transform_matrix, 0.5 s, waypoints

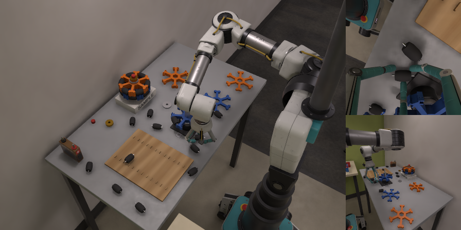R 366 -23 815, 13 -23 -97, 99 0 13, 36, tips 0 -25 199, 19 11 200, -21 13 199. Base. Camera 15 735 1931, 35 -55 -76, -84 -54 0
matrix: 0.033 0.991 0.127 0.366 0.974 -0.003 -0.226 -0.023 -0.224 0.131 -0.966 0.815; gripper: 0.036; thumb: 0.000 -0.025 0.199; index: 0.019 0.011 0.200; middle: -0.021 0.013 0.199
base: 0.000 0.000 0.000

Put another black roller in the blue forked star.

matrix: 0.033 0.991 0.127 0.366 0.974 -0.004 -0.226 -0.023 -0.224 0.131 -0.966 0.816; gripper: 0.028; thumb: 0.000 -0.019 0.199; index: 0.015 0.008 0.199; middle: -0.020 0.011 0.199
